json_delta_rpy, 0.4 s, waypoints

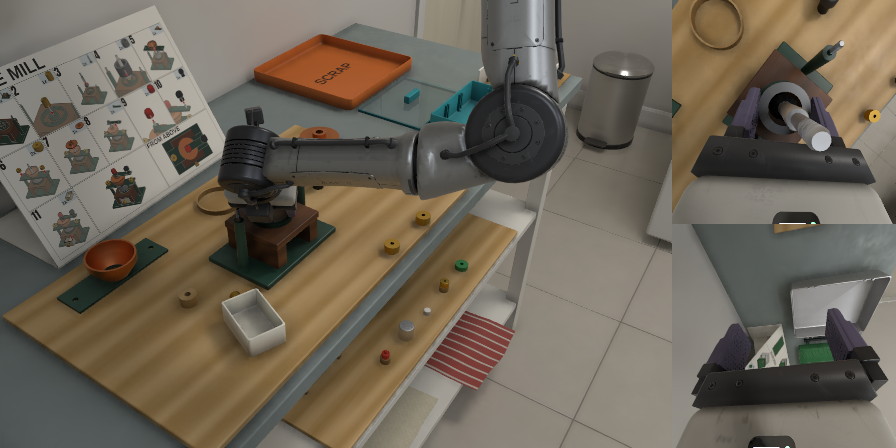R 583 -213 1226, 0 0 -100, 0 100 0, 94. L 191 8 951, -54 -28 -79, -46 89 0, 55. Base. Camera 829 525 1526, -68 -42 -60, -53 85 0

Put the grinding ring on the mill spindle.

{"right": {"position": {"x": -0.1, "y": -0.1, "z": 0.0}}, "left": {"position": {"x": -0.1, "y": 0.0, "z": -0.9}, "rotation": {"roll": 0.0, "pitch": -0.3, "yaw": 0.0}, "grip": 1.00}, "base": {"forward": -0.2, "left": 0.0, "turn_left": 0.0}}
